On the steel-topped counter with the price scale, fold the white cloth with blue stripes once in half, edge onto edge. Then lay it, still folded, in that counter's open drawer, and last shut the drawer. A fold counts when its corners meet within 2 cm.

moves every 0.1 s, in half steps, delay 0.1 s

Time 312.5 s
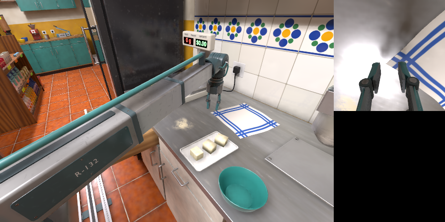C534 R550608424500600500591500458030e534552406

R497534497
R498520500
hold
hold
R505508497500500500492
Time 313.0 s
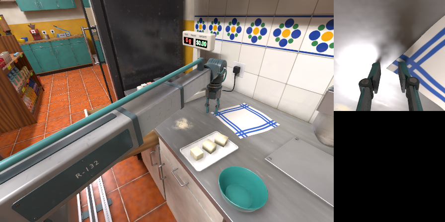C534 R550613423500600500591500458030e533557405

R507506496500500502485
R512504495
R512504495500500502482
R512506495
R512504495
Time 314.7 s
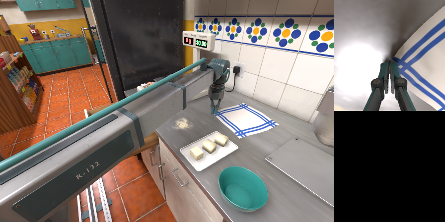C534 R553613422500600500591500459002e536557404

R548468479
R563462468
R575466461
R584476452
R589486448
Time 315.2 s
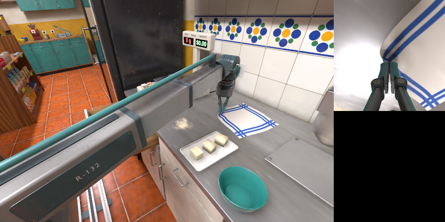C534 R562607417500600500591500458002e544552400

R589492446
R587494445500502500500
R576492442500508500500
R558490440500518500500
R536488437500530500500
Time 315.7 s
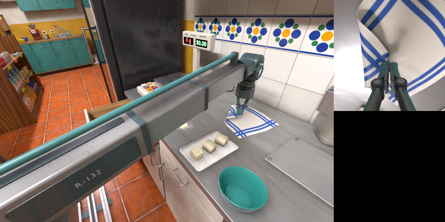C534 R580605406500600500590500457002e561550391

R518488434500540500500
R502488435500546498500
R491488436500548498500
R482488440498550500500
R474490444498550500500
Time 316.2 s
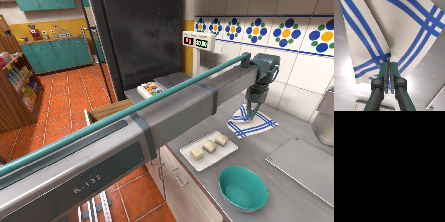C534 R584603393500600500576500435002e564548379

R470492447500550500500
R467496451500550500500
R465498457500550500500
R464502462500550502500
R462504468500550502500
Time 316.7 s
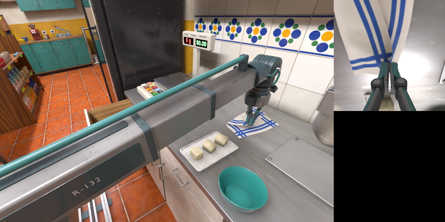C534 R578601383500600500549500413002e557547369

R465508473500550500500
R470510480500548500500
R475512486500546500500
R480510491500540500500
R485508492500532500500
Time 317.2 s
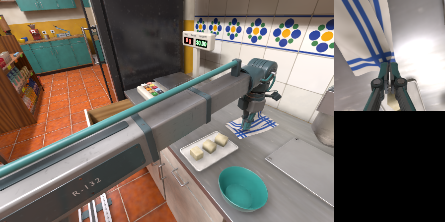C534 R572603377500600500516500401002e551548364

R491506496500522500500
hold
hold
hold
hold
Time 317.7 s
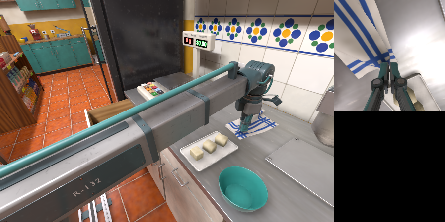C534 R570604376500600500501500400002e549549363

hold
hold
hold
hold
R499506498
R496516493
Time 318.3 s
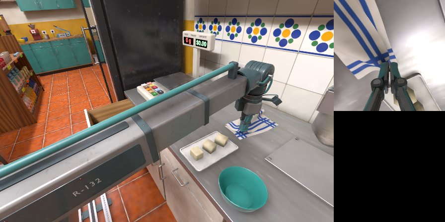C534 R570604376500600500501500400002e549549363

R494528490
R496536491
R498534493
R499528496
hold
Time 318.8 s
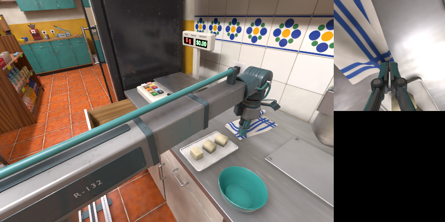C534 R569609375500600500501500400002e548554361

R500508498500500500518
hold
hold
hold
hold
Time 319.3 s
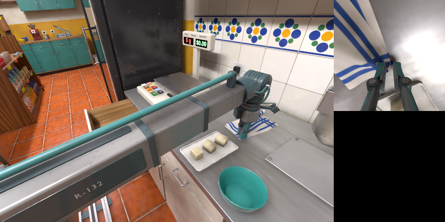C534 R569611375500600500501500400019e548555361

hold
R500498500
R500490500500508500500
R500480500500518500500
R498470501500530500500
R497466503500540500504
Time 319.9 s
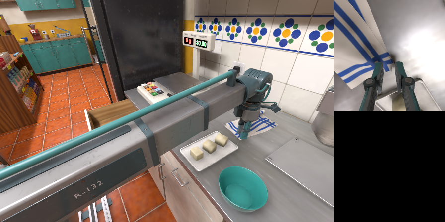C534 R569609375500600500495500400020e548554361

R495468505500548500500
R494474507500550500507
R494478507500552500500
R492482508500552500500
R492482508500552500500
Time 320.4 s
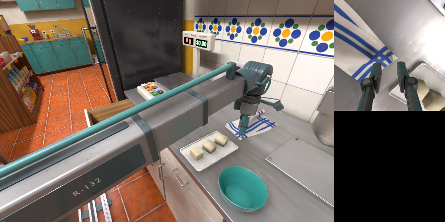C534 R568603376500600500463500407027e547549362

R492482508500550500505
R494482507500550500500
R494482507500550500500
R494482507500552500500
R492482508500552500505
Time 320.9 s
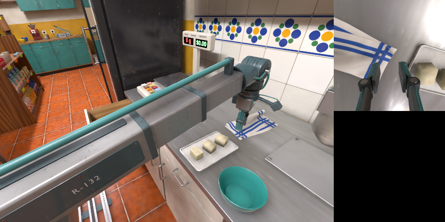C534 R566600377500600500432500427032e546546363

R492482508500552500500
R494482507500550500500
R495486505500542500500
R497488505500534500500
hold
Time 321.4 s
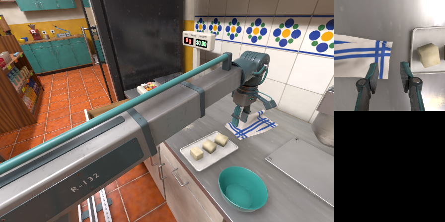C534 R565596379500600500411500454037e545543364

R498496501500510500500
hold
R500500500
hold
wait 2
R518504509500500500496
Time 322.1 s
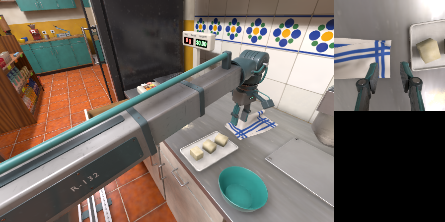C534 R565596379500600500408500460037e544542365

R541508518500500500486
R576514535
R602520547500500500486
R619522554
R626524557500500500489
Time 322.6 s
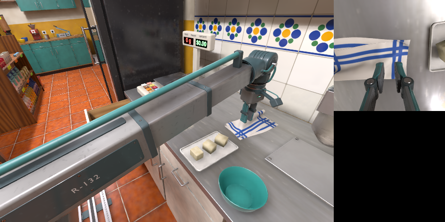C534 R577598385500600500408500460014e554543369

R628524558
R624526557500500500492
R611536552
R592544545
R564550532
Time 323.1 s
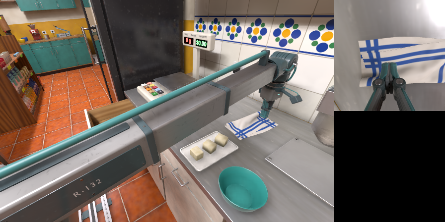C534 R602604396499600500408499460000e579548382

R540550520
R518542509
R507528504
R502516500
hold
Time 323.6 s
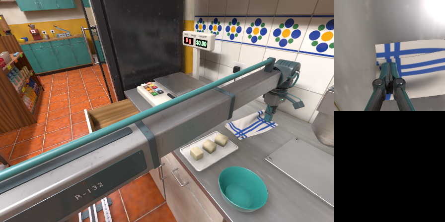C534 R609612399500600500408499460000e588556386

R503504497
R504502493
R507502487
R509500482
R509500480
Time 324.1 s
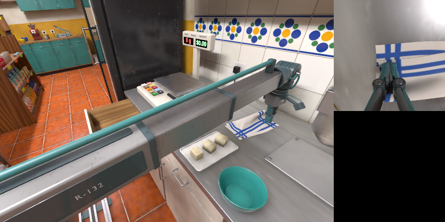C534 R609613398500600500408500460000e588557385

R512500478
R509502482
R508502485
hold
hold
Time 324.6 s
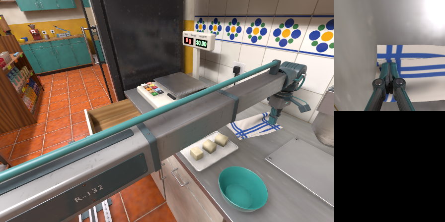C534 R611613394500600500408500460000e590557382

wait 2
R500490500
R497478497500500500510
R487460495500500500506
R472448489500500500510
R445448482
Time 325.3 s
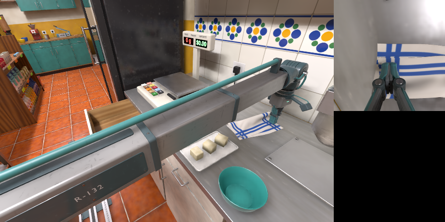C534 R611610394500600500408500460000e589554381

R418454474500500500516
R393466466
R382472461500500500513
R374474459
R374476459500500500511
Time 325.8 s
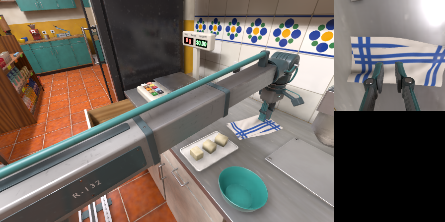C534 R594601389500600500408500460023e573546375

R376478459
R381480463500500500506
R402482470
R430486477
R460492486
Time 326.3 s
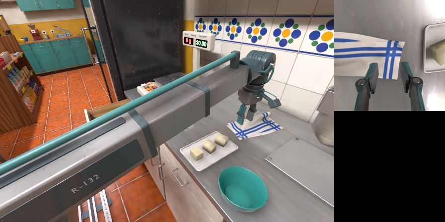C534 R570596381501600500408501460038e549543367

hold
R494500499
hold
hold
R504514501500506500500
R508530502500512500500
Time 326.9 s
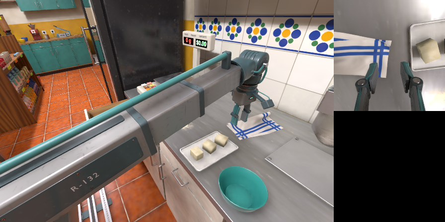C534 R565596379500600500408500460038e544542365

R514554501500520500500
R516572500500526500500
R515576499500524500500
R510568500500518500500
R506550499
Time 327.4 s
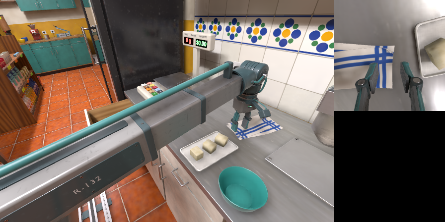C534 R567606379500600500404500472038e547551365

R504534499
R502518499
R502508500500500500491
R506504501
R510504502500500500481
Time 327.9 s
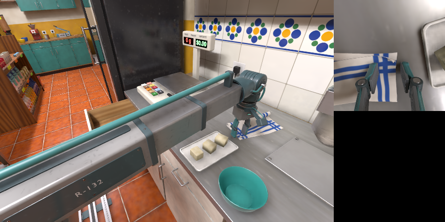C534 R568613379500600500403500476038e547557365

R514504503
R516506504500500502490
R517506504
R517504504500500500495
R512504503500500500495
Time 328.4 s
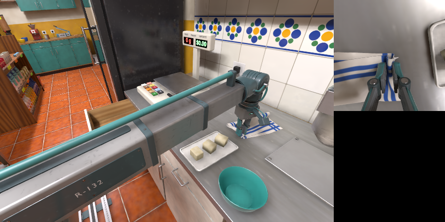C534 R571613380500600500403500476010e550557366

R508504502
hold
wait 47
R502502500
R506492501
R510476502
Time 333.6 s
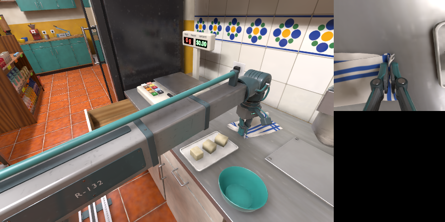C534 R572613380500600500403500476003e551557366

R517446506
R525420508
R534400512500498500500
R543390519500496500500
R551384529500492500500
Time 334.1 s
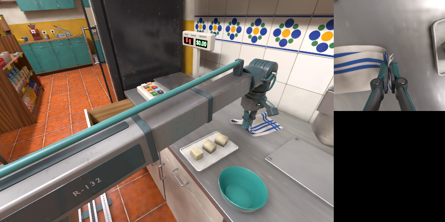C534 R576602381500600500403500476003e555547367

R559382537500488500500
R565382547500484500500
R568384552500482500500
R572388552500482500500
R576396551500486500500
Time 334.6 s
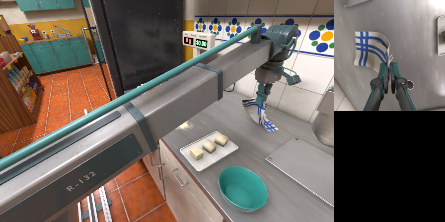C534 R588578389500600500405500468003e567526375

R583408547500490500500
R588420544
R587430540
R584438535
R569450529
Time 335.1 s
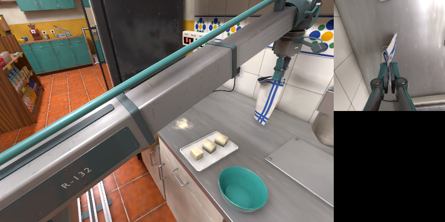C534 R604559398500600500408500461003e584509385

R551464521
R530480511
hold
R504498501
hold
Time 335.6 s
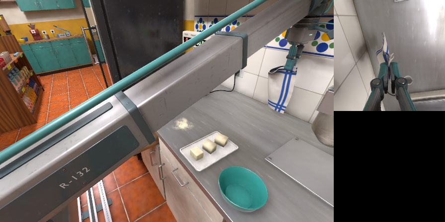C534 R614552403500600500408500461003e594502390

hold
hold
hold
hold
hold
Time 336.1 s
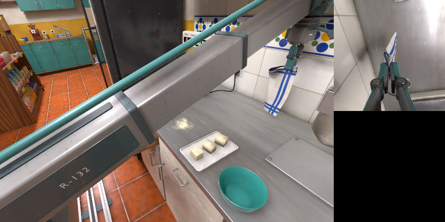C534 R614552403500600500408500461003e594502389

R500500502
hold
hold
hold
hold
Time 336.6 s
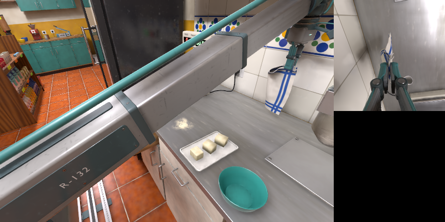C534 R614552403500600500408500461003e594502390

hold
hold
hold
hold
hold
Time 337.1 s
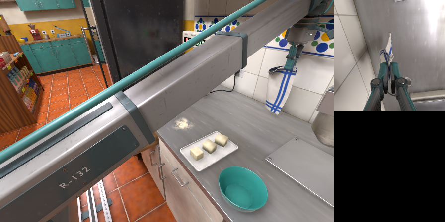C534 R614552403500600500408500461003e594502390

hold
hold
hold
hold
hold
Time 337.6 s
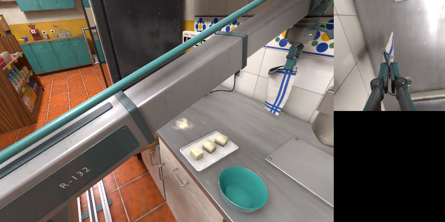C534 R614552403500600500408500461003e594502390

hold
hold
hold
hold
hold
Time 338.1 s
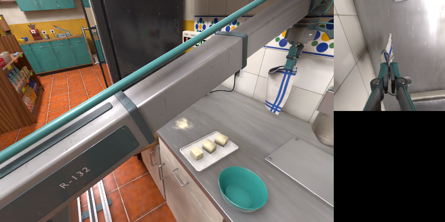C534 R614552403500600500408500461003e594502390

hold
hold
hold
hold
hold
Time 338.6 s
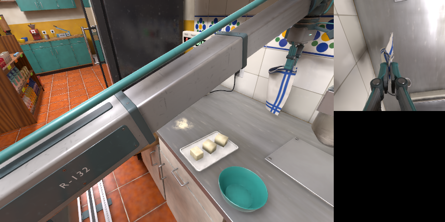C534 R614552403500600500408500461003e594502390

hold
hold
hold
hold
hold
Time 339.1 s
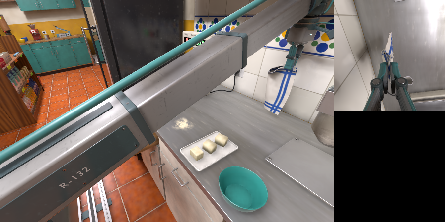C534 R614552403500600500408500461003e594502390

hold
hold
hold
hold
hold
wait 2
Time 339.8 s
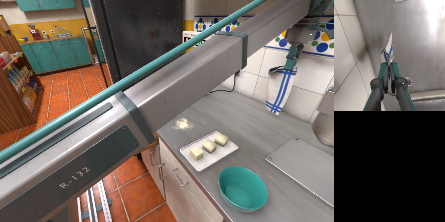C534 R614552403500600500408500461003e594502390

R502516500
R502534500
R493562496
R480582491
R457594481
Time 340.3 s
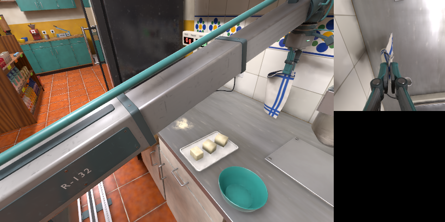C534 R614558403500600500408500461003e594506390

R438598475
R425596469
R420594466
R416592465
R414590465
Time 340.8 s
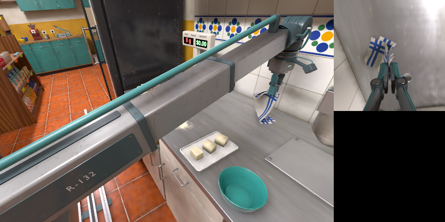C534 R601578397500600500408500461003e582524384

R410580464
R407570461
R405560460
R405556458
R416554465
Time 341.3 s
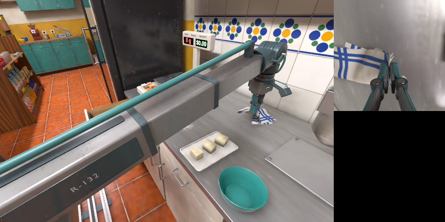C534 R582593389500600500408500461003e564539376

R431558471
R453560480
R470562489
R478556490
R478548490
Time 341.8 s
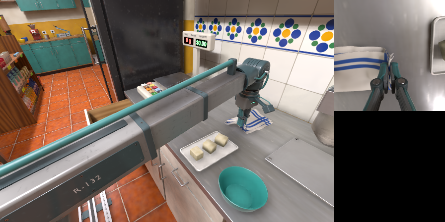C534 R571605384500600500408500461003e550549370

R480532491
R481522493
R489512495
hold
hold
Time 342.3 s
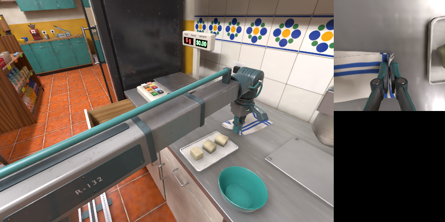C534 R567611383500600500408500461003e547555368

R500500500
hold
hold
R500500500500500500519
hold
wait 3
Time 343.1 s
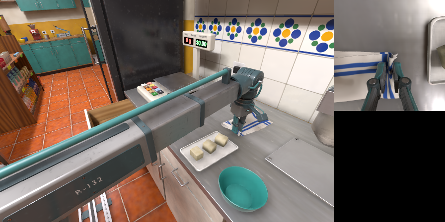C534 R567611383500600500408500461018e547556368

hold
R500494500
R500484500
R500466500500500500508
R498442500
R496430499500500500516
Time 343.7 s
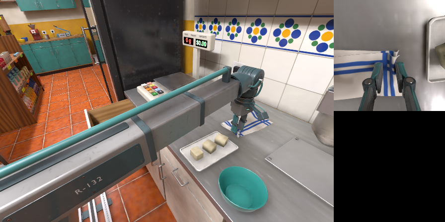C534 R567609383500600500408500461022e547554368

R496432499
R496450499
R498472500
hold
hold
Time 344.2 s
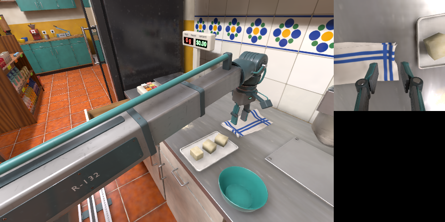C534 R566597383500600500408501461038e546543368

hold
R496522499500500502496
R492546498500502500493
R490572498500504500500
R488582499500506500500
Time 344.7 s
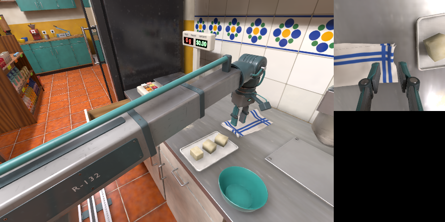C534 R566601382500600500408500462031e546546368

R492574500
R496554499
R498530500
R500512500500500500492
R504506501
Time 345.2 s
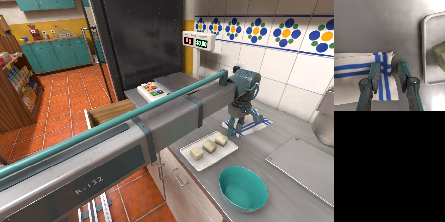C534 R564613382500600500407500464031e544557368

R508506502500500500484
R512506503
R511506505500500502492
R515506506
R513504505
